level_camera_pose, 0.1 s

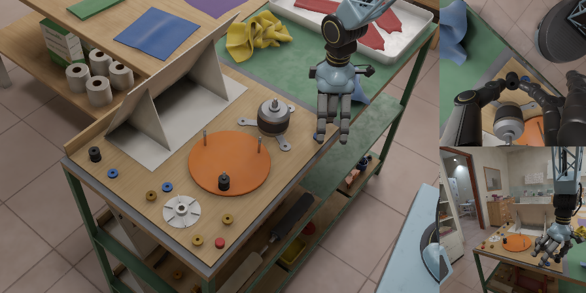R 295 1024 988, 0 100 -3, -2 -3 -100, 23, tips 0 -25 175, 30 110 168, 0 21 177, -30 110 167. Camera 1102, 0 77 64, 100 0 0
R574756497500600497498497400023t500500500i500500500m500500500r500500500

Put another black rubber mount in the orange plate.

R564750492500600497497497400007t500512496i500492505m500481493r500495504
